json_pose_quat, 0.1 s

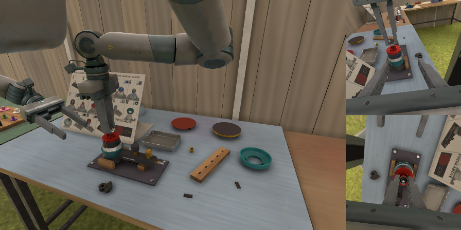R 306 34 144, 0 -1 -100, 100 9 0, 21. L 271 158 130, 0 -92 -40, -100 0 1, 78. Base. Camera -105 -379 431, 83 36 -42, 39 -92 -2
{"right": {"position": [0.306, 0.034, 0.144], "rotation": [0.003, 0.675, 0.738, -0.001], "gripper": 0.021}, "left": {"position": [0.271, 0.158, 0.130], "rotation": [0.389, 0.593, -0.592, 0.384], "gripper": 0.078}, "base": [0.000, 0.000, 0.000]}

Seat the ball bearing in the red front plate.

{"right": {"position": [0.306, 0.034, 0.137], "rotation": [0.002, 0.675, 0.737, 0.000], "gripper": 0.015}}
